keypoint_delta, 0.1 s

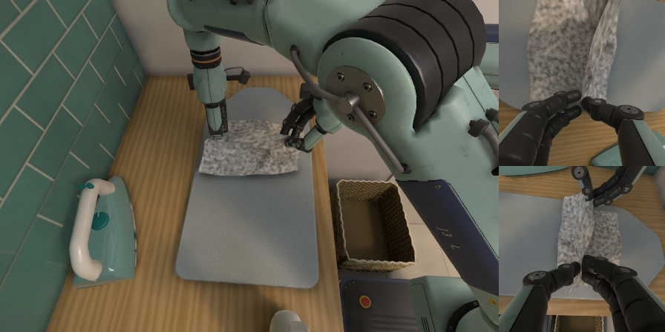R 79 490 371, -50 86 9, 6 -6 100, 0, tips 0 -12 178, 15 9 179, -15 10 178. L -104 497 403, -2 98 -20, 12 -20 -97, 0, tips 0 11 174, 15 -10 176, -15 -11 177. Camera 604, -4 86 51, 100 5 0

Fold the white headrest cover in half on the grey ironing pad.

R495483482507504500508504500t500526486i500480490m500482491 L498486483501502504502501505t500484492i500511495m500514494
